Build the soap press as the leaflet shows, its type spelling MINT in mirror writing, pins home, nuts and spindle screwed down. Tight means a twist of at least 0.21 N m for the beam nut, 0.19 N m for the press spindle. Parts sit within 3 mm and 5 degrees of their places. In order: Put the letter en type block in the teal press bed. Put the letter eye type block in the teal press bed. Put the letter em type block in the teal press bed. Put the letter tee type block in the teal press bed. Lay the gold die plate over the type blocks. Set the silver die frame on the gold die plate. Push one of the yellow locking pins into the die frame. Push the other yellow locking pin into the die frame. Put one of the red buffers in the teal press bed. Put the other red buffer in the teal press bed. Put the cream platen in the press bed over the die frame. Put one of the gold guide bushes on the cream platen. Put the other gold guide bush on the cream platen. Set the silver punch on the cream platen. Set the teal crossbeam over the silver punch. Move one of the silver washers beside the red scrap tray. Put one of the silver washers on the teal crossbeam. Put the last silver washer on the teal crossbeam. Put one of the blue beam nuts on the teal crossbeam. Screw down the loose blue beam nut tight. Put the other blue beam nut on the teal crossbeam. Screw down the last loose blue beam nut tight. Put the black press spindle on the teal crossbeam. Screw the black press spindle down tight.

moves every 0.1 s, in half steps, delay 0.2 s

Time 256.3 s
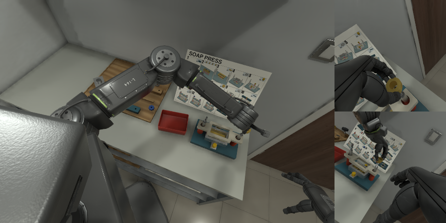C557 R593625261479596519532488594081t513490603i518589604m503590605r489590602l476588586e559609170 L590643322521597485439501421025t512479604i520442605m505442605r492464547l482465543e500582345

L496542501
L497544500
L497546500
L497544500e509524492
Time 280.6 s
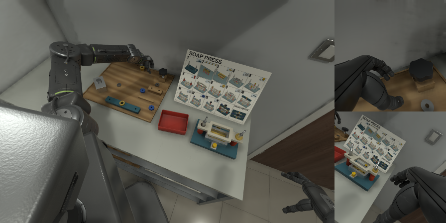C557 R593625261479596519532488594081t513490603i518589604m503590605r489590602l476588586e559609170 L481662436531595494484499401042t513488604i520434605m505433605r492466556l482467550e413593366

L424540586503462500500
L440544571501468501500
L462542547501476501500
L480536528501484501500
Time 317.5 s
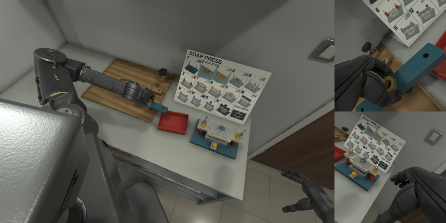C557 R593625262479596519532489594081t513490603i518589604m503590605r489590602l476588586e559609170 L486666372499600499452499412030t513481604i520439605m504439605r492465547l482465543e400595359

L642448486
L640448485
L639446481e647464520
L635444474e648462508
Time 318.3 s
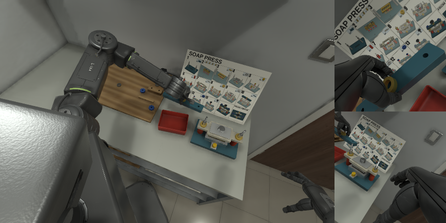C557 R593625262479596519532489594081t513490603i518589604m503590605r489590602l476588586e559609170 L529652367499600499451499413030t513481604i520439605m504439605r492465547l482465543e446586372

L619442417501492499500e650422437
L610444406500492497500e642420423
L601446398500490497500e635426410
L595448393501490499500e624430398
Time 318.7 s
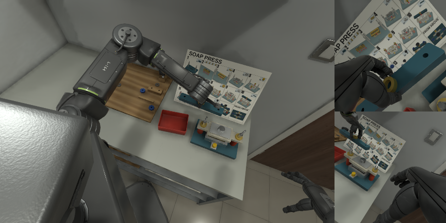C557 R593625262479596519532489594081t513490603i518589604m503590605r489590602l476588586e559609170 L549645356499600499454498411030t513481604i520439605m504439605r492465547l482465543e469577366

L586452393501490499500e614444394
L573462400501490499500e596460400
L557472415e576468411
L534490440499494499500e554484435
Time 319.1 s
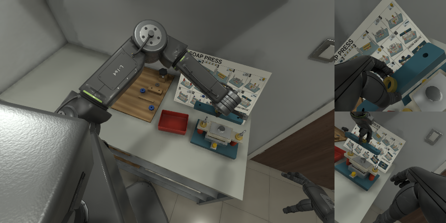C557 R594625261479596519532488594081t513490603i518589604m503590605r489590602l476588586e559609170 L564639340499600499459499409030t513481604i520439605m504439605r492465547l482465543e489566352

L518500464e535496458
L506504483e519504479
Le510504490
L496496498501500499500
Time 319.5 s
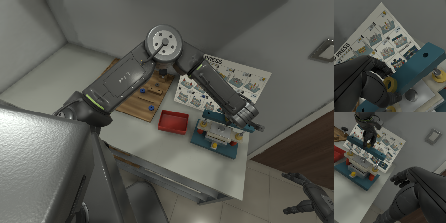C557 R594626261479596519532488594081t513490603i518589604m503590605r489590602l476588586e559609170 L571638330499600498462498408030t513481605i520439605m504439605r492465547l482465543e498562340

Lt503462482r500499499
hold
hold
hold
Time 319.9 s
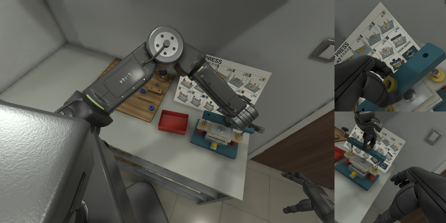C557 R594625261479596519532488594081t513490603i518589604m503590605r489590602l476588586e559609170 L571639330500600499462499407030t512481604i520439605m504439605r492464547l482465543e499562339

L496492501
L494492503
hold
L494490503
hold
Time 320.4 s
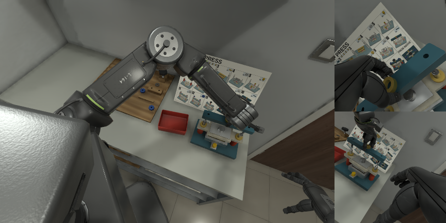C557 R594625261479596519532488594081t513490603i518589604m503590605r489590602l476588586e559609170 L571639330500600499462499407030t512481604i520439605m504439606r492464547l482465543e499562339

L494490500
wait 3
L496494498501500501500
L496498498501500504500
L496502496503500506500
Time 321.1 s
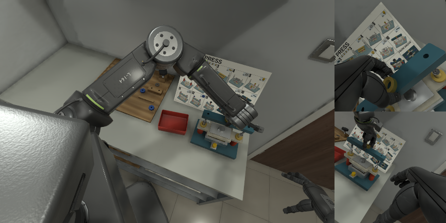C557 R594625261479596519532488594081t513490603i518589604m503590605r489590602l476588586e559609170 L571639330500600499462499407030t512481604i520439605m504439606r492464547l482465543e499562339

L497504497503500506500
L496504498
L497504500
L496506498
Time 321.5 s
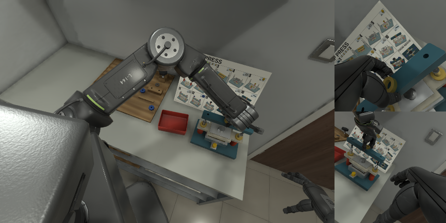C557 R594625261479596519532488594081t513490603i518589604m503590605r489590602l476588586e559609170 L571640330497600500462499407030t512481604i520439605m504439606r492464547l482465543e500563338

L496506498
L494508500
L494506500
L494506500
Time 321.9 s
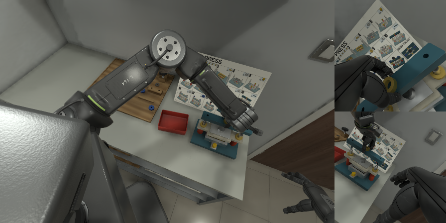C557 R594625261479596519532488594081t513490603i518589604m503590605r489590602l476588586e559609170 L571643330496600500462499407030t512481604i520439605m504439606r492464547l482465543e501564338

L496508498
L496508498
L496508498
L497508500
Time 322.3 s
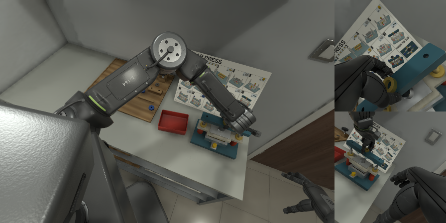C557 R594625261479596519532488594081t513490603i518589604m503590605r489590602l476588586e559609170 L571645330496600500462499407030t512481604i520439605m504439606r492464547l482465543e501566338

L497508500
L496508501
L494506500
L494506500
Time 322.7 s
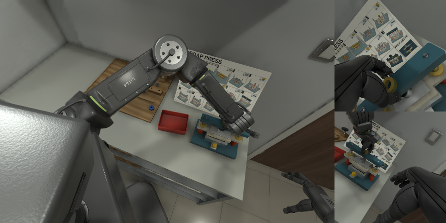C557 R594625261479596519532488594081t513490603i518589604m503590605r489590602l476588586e559609170 L571648330496600500462499407030t512481604i520439605m504439606r492464547l482465543e502567338

L494508500
L496508501
L496504501
hold
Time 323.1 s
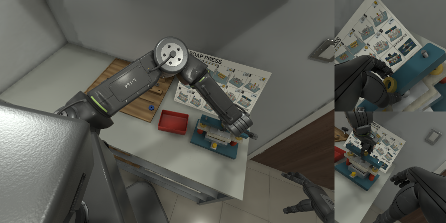C557 R594625261479596519532488594081t513490603i518589604m503590605r489590602l476588586e559609170 L571650330496600500462499407030t512481604i520439605m504439606r492464547l482465543e503569338

hold
hold
L496502501t503473490i499515496m500513495
L496500501t500493499i500503500m500503500
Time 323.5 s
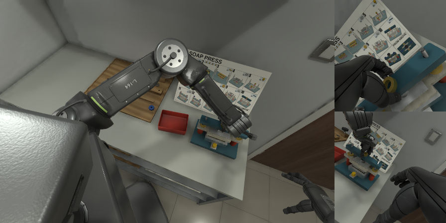C557 R593625261479596519532488594081t513490603i518589604m503590605r489590602l476588586e559609170 L571651330497600501462499407030t512482604i520439605m504439605r492464547l482465543e503570338

L496498501t500501500i500499500m500499500
L497496500t500501500i500498500m500499500
L497490500t500501500i500498500m500498500e502492493
L497480500t500501500i500498500m500498500
L497462500t500507500i500494500m500494500r500501501l500500501
L497448500t500510499i500492499m500492499r500502505l501502502
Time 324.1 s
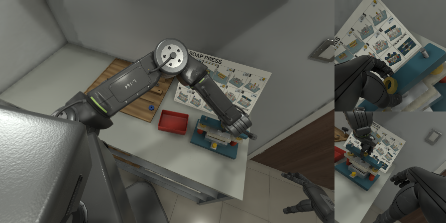C557 R593625261479596519532488594081t513490603i518589604m503590605r489590602l476588586e559609170 L571650330497600501462499407036t512484605i520436606m504436606r492464547l482465543e503569338

L497444500t501507500i500495500m501496500r500501504l500502504
L496452501t501502500i500499500m501499500r500502504l500501503
L496468501r500501504
L497482500r500500504l500499503
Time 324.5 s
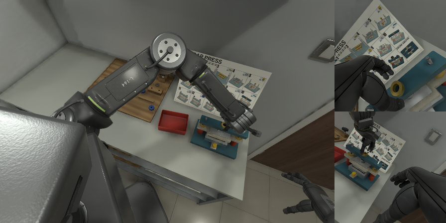C557 R593625261479596519532488594081t513490603i518589604m503590605r489590602l476588586e559609170 L571643330497600500462499407051t512493604i520429605m505430606r492466551l482467546e501565338

Lt500499500
L497496500l501501503
hold
hold
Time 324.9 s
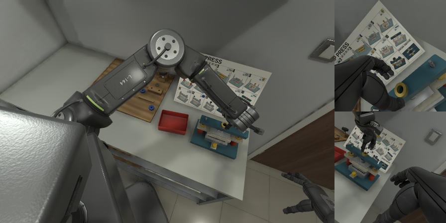C557 R593625261479596519532488594081t513490603i518589604m503590605r489590602l476588586e559609170 L571640330497600500462499407049t513492605i520430605m505430606r492466555l482466549e500564338

Li500499500m500501499
Lt500504501i498494501m499509496
Lt500511500i496487500m499525483
Lt500516499i495484499m500530468
Lt500515498i494488498m501521466
hold
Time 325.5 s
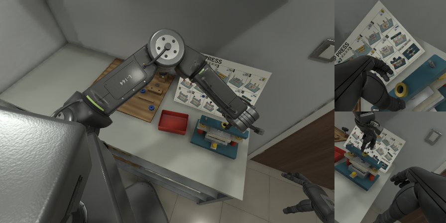C557 R593625261479596519532488594081t513490603i518589604m503590605r489590602l476588586e559609170 L570640330497600501462499407051t513496605i518423606m504442600r492466555l482467550e500564338

Li498498499m500502491
Lm500501495
Lm500500496
L490496510500496500500
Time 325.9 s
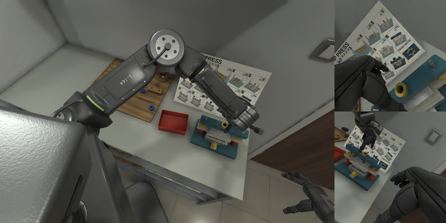C557 R593625261479596519532488594081t513490603i518589604m503590605r489590602l476588586e559609170 L570640330496600501462499407060t513511603i513413604m505463566r492466555l482467550e500564338

L480488528500492500500
L461482554501486499500e470484529
L443478582501482499500e449480545
L425480604500478497500e434480558
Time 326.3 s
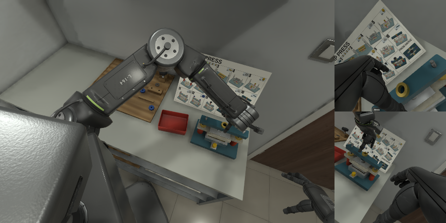C557 R593625261479596519532488594081t513490603i518589604m503590605r489590602l476588586e559609170 L570640331496600501463499407060t513511603i513413604m505463562r492466555l482467550e500563339

L415484620499476499500e422484563
L409488625499476499500
L406492625500474500500
L405498624500472500500t500495501i500505501
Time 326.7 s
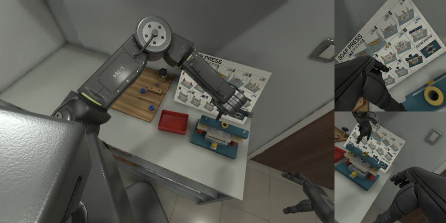C557 R593625261479596519532488594081t513490603i518589604m503590605r489590602l476588586e559609170 L560637345498600500473500404060t513511603i513413604m505463562r492466555l482467550e490560347

L408504624500468500500e422510549
L408512624500466500500t500494501i500505499e428514544
L407518622501464499500t500494498e431518538
L402520618501464499500t500494496e430522537
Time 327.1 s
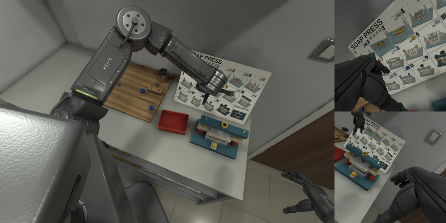C557 R593625261479596519532488594081t513490603i518589604m503590605r489590602l476588586e559609170 L547636365498600499488499401053t513507604i513419606m505463562r492466555l482467550e476560357

L397520615503466500500t500494494i500503493e427524534
L394518612503470500500t500496494i500504494e424524531
L393516608503474500500t500495493i500504494
L393518605501478499500t500495493i500504494
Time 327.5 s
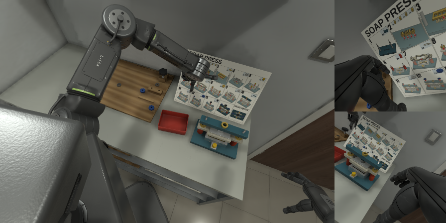C557 R593625261479596519532488594081t513490603i518589604m503590605r489590602l476588586e559609170 L532639384499600499507499400044t513499601i513422603m505463562r492466555l482467550e465563363

L393522599500482500500t500494494i500504494
L393534596500484500500t500495497i500504495e415558523
L393550594501488501500t500495498i500505497e416578522
L399570585501488501500t500496499i500505499e429588518
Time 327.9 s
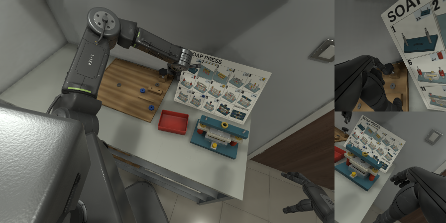C557 R593625261479596519532488594081t513490603i518589604m503590605r489590602l476588586e559609170 L516642401500600500519500402034t513492592i513428594m505463562r492466555l482467550e451567368

L409590576503490500500t500494500i500504500e446590513
L424608562503490500500i501505500e469580508
L438620548503492500500i501505500e490576507
Re501502504 L452624534503492500500i501505500e506572503
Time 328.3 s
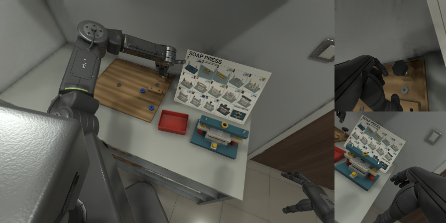C557 R593625261479596519532488594081t513490603i518589604m503590605r489590602l476588586e559609170 L501652415499600499526499403025t513486591i513434592m505463562r492466555l482467550e439580371

L470618520i501505500e521568502
L484600510t500499499i500505500
L493578501t501498499i500505500
L496550498t501496500i500505500
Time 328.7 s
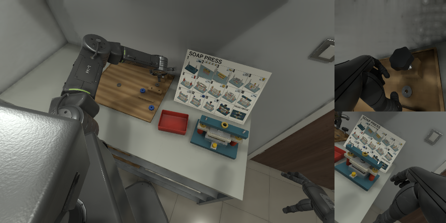C557 R593625261479596519532488594081t513490603i518589604m503590605r489590602l476588586e559609170 L493671423499600500530500405019t513483591i514440592m505463562r492466555l482467550e438591372

L497528497t501496500i501505500
Lt501496500i501505500
Lt501496500i501505500
Lt500497500i500505500
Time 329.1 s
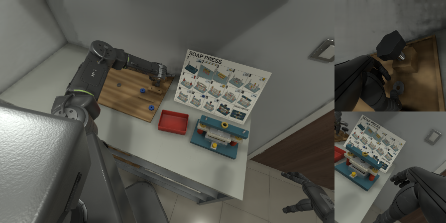C557 R593625261479596519532488594081t513490603i518589604m503590605r489590602l476588586e559609170 L492681423499600500530500405012t514479591i515446592m505463562r492466555l482467550e441596372

L500498497t500497500
Lt500496500
Lt500496500
Lt500496500
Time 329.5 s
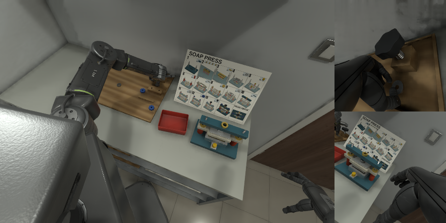C557 R593625261479596519532488594081t513490603i518589604m503590605r489590602l476588586e559609170 L492681423500600500530500405005t515475591i515452592m505463562r492466555l482467550e441596372

L502498496t500496500
L503498494t500498498i500503498
Lt501493496i502508496m500500498r500500498l500500498
Lt500499499i500502499m500500501r499500500l500499500
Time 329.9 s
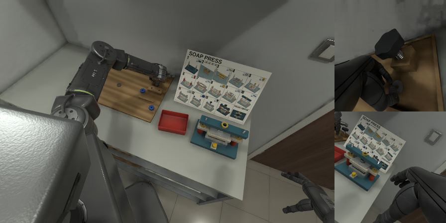C557 R593625261479596519532488594081t513490603i518589604m503590605r489590602l476588586e559609170 L492681423500600500530500405000t515471591i515452592m505463562r492466555l482467550e442596372

Lt501495498i501504498m500500499r500500499l500499499
Lt499501502i499496502m500500501r500500501l500500501
Lr500500501
hold
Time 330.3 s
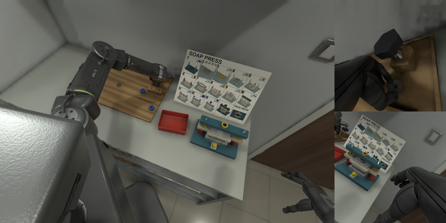C557 R593625261479596519532488594081t513490603i518589604m503590605r489590602l476588586e559609170 L493681423500600500530500405000t515467589i516456590m505464562r492466554l482467549e442596372

L497502500499498499500t500501501
L496512501
L496518501
L497520500
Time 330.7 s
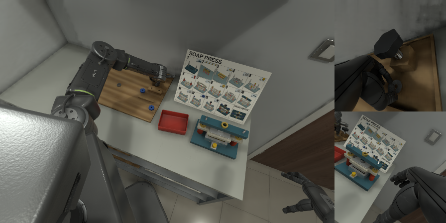C557 R593625261479596519532488594081t513490603i518589604m503590605r489590602l476588586e559609170 L493682423500600500530500405000t514468590i516453592m505463562r492466555l482467550e442596372

L497516500
hold
hold
hold
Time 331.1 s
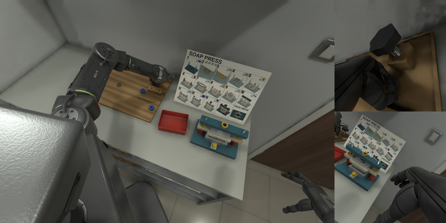C557 R593625261479596519532488594081t513490603i518589604m503590605r489590602l476588586e559609170 L492685423500600500531500405000t515468591i516453592m505463562r492466555l482467550e443598372

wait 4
L497500497
L497502500
L494504506
L491504511
L490504515
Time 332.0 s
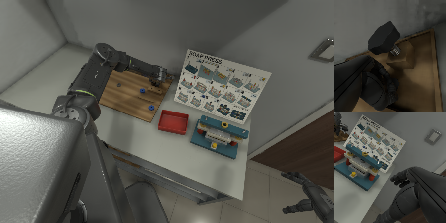C557 R593625261479596519532488594081t513490603i518589604m503590605r489590602l476588586e559609170 L492685423500600500531500405000t515468591i516453591m505463562r492466555l482467550e443598372

L490502518i499498501
L488502520
L488502517
Li499498502
